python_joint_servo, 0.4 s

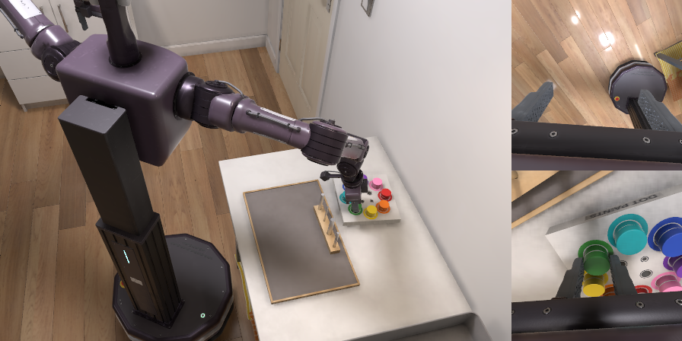R joints 60 98 -103 92 -41 -11 160, 271 -633 54, 6 -25 -97, 97 24 0, 33. L joints -20 124 16 103 -75 29 118, 436 421 343, 0 0 -100, 0 -100 0, 110. Torso joints 817. Base. Camera -688 -643 1302, 59 23 -77, 38 -92 2
right.servo_j([1.042, 1.717, -1.802, 1.602, -0.722, -0.193, 2.789])
right.gripper.move(0.033)
left.servo_j([-0.353, 2.167, 0.282, 1.795, -1.302, 0.510, 2.056])
left.gripper.move(0.110)
torso.move(0.817)
base.move(0.000, 0.000, 0.000)

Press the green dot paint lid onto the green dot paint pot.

right.servo_j([1.032, 1.699, -1.814, 1.584, -0.701, -0.188, 2.792])
right.gripper.move(0.024)
left.servo_j([-0.358, 2.171, 0.285, 1.794, -1.301, 0.512, 2.059])
